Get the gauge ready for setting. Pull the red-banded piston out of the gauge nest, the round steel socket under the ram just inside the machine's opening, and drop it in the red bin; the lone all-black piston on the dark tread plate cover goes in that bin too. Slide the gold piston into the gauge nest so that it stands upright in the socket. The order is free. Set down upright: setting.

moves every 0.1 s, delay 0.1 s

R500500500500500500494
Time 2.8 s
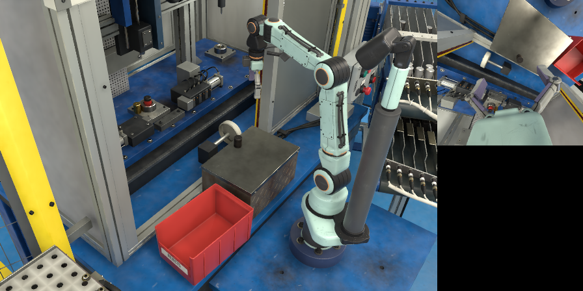C539 R525670530500600500511500401092e565626476

R498504498500499500500
R494510496500497500479
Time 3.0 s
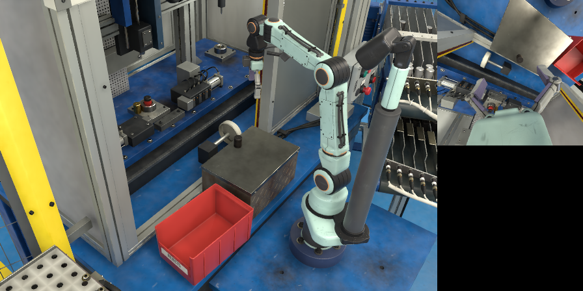C539 R525670530500600500511500401092e565626476

R489521491500492500500
R483532488500488500479
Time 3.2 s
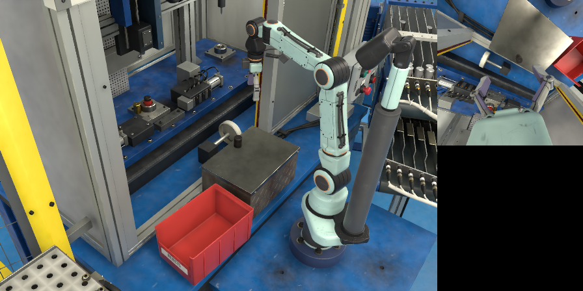C539 R524672530500600500513500401073e565626476

R480541485500484500500
R480546485500482500500
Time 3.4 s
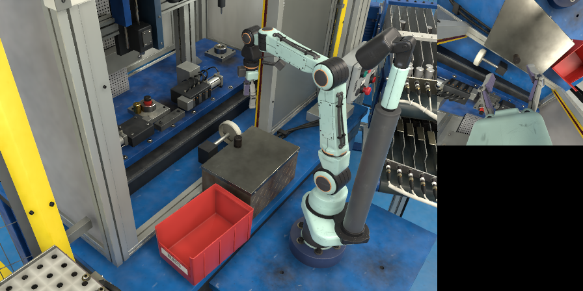C539 R521679527500600500521500402060e564626475

R484546487500483500500
R488543490500485500500
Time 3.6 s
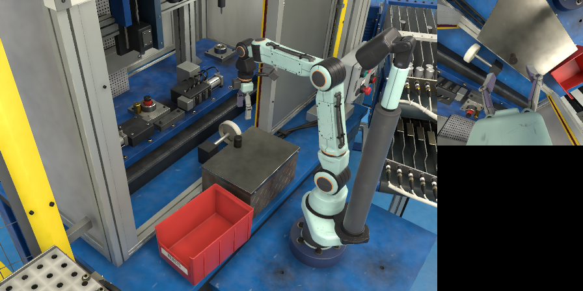C539 R517687524500600500532500405060e562626475

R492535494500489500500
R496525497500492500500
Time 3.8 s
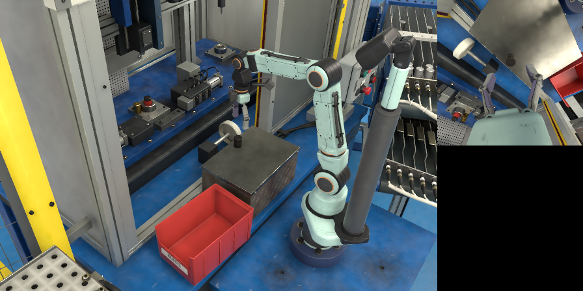C539 R515695523500600500541500409060e561626475

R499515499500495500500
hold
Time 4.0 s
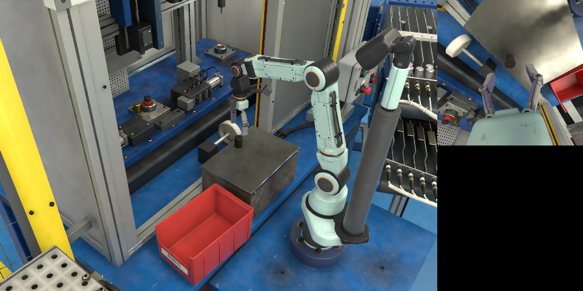C539 R514700522500600500546500411060e559627476

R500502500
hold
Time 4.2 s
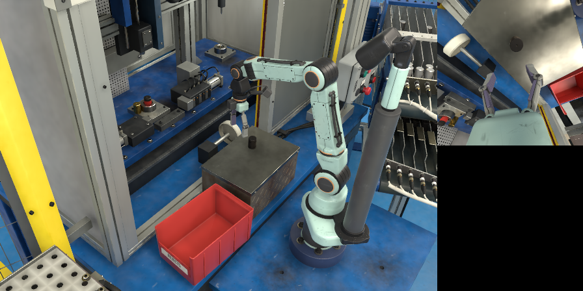C539 R514700522500600500546500411060e559627476

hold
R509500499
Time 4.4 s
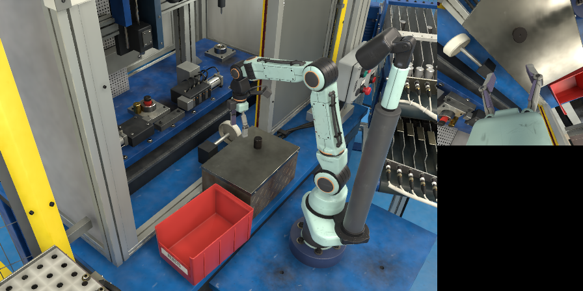C539 R514700522500600500546500411060e559627476

R519501498
R533503497
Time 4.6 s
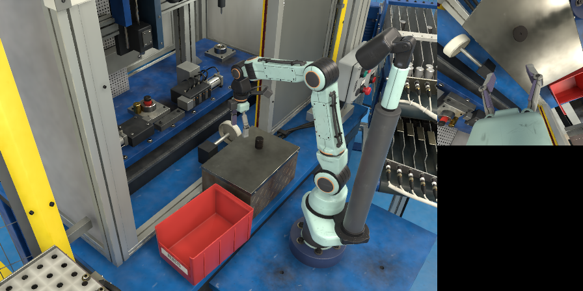C539 R517700522500600500546500411060e560626475

R539507497
R534518497
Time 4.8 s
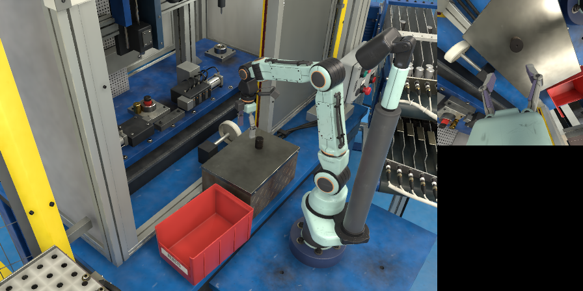C539 R522701522500600500546500411060e562626474

R522528498
R510530499
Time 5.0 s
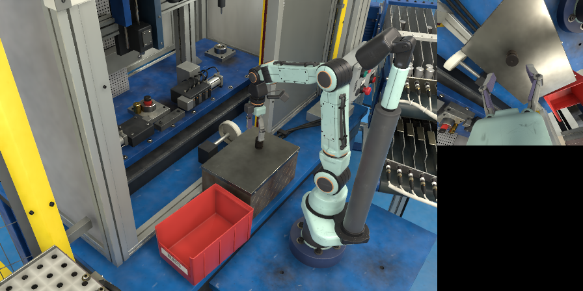C539 R529706521500600500546500411060e565625473

R504524500
R501513500
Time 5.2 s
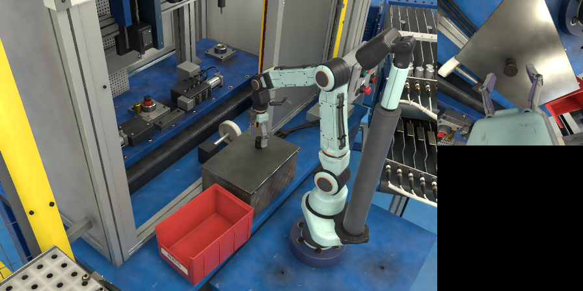C539 R530710521500600500546500411060e565625473

R500506500
hold
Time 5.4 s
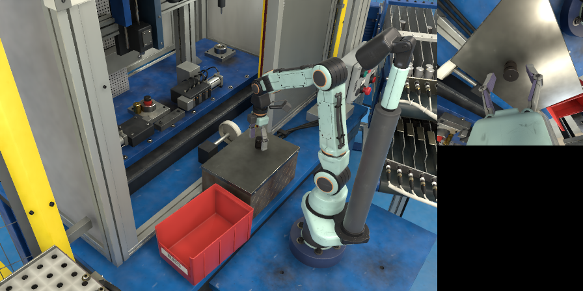C539 R530712521500600500546500411060e563626474

R500500500500500500460
R500499500500500500460
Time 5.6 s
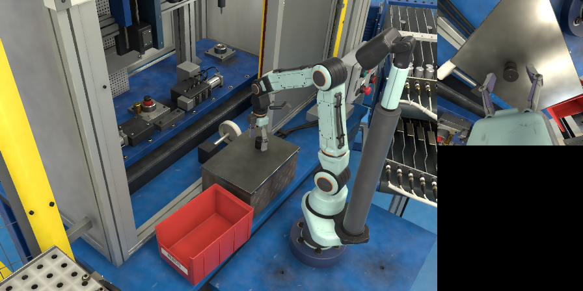C539 R530712521500600500546500411060e563626475

R500499500500500500460
R500500500500500500461
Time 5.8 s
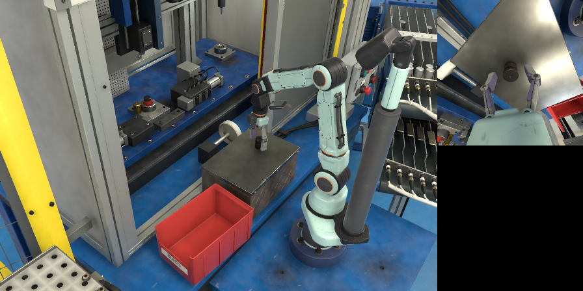C539 R530712521500600500546500411048e563626475

hold
hold
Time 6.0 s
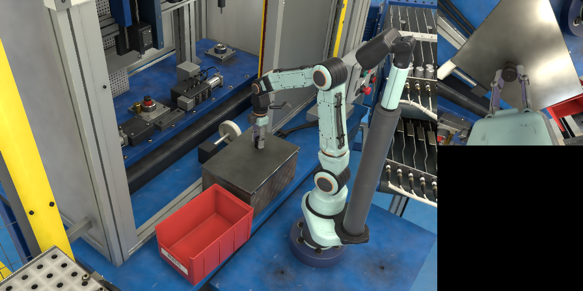C539 R530712521500600500546500411025e563626474

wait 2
R499491499
R497482495500498500500
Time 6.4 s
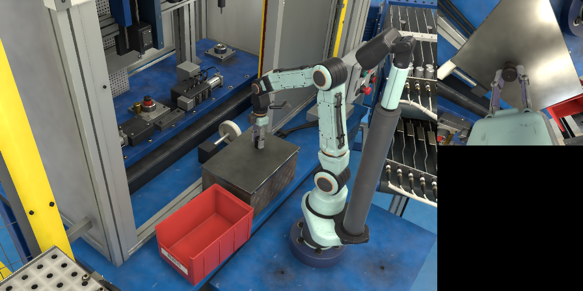C539 R530712521500600500546500411025e563626474

R489474481500493500500
R480474466500488500500
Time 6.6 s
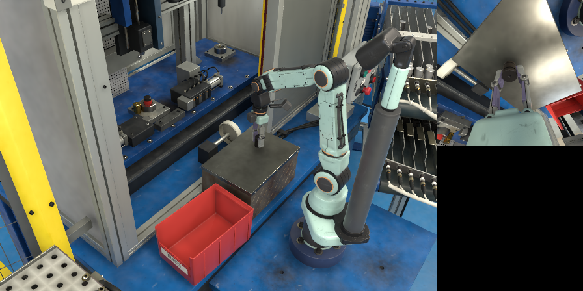C539 R529710521500600500547500411025e565625473

R473481454500484500500
R470490448500481500500
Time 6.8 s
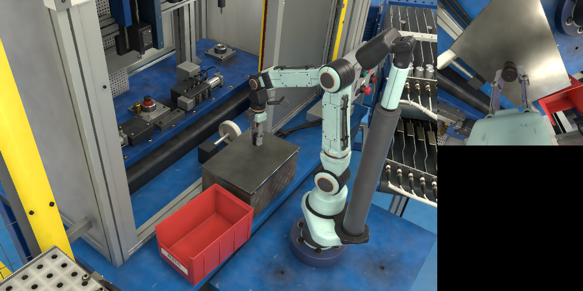C539 R526705515500600500552500415025e567625470

R470497445500480500500
R469499444499479500500
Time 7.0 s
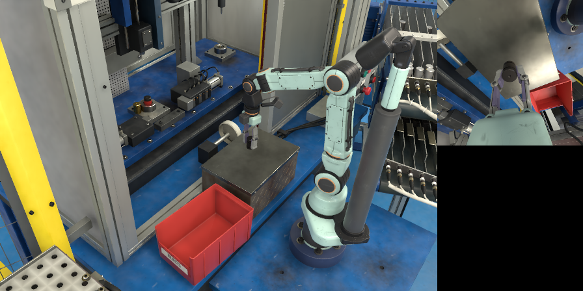C539 R521702506500600500562500421025e569624467

R469500445499479500500
R469500446499478500500
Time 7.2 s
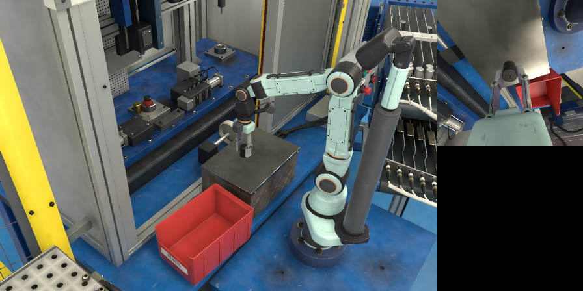C539 R516702496500600501571500430025e570624466

R469500446500478501500
R469500447500478501500
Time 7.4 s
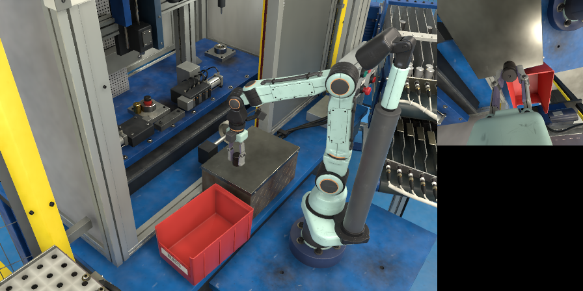C539 R510702486501600500580500440025e568624465

R469500447500478500500
R470500447499478500500
